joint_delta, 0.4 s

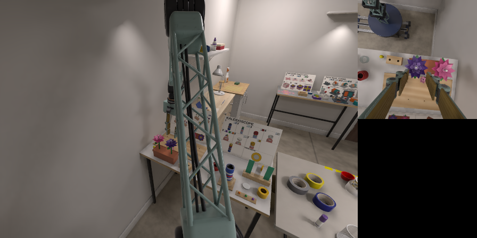R joints 53 40 101 7 43 33, 511 -590 254, 3 10 -100, 100 -3 2, 55. Torso joints 230. Base. Camera 26 133 884, 44 -74 -51, -86 -51 0

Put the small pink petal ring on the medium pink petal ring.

R527557369518597536507 B500500500
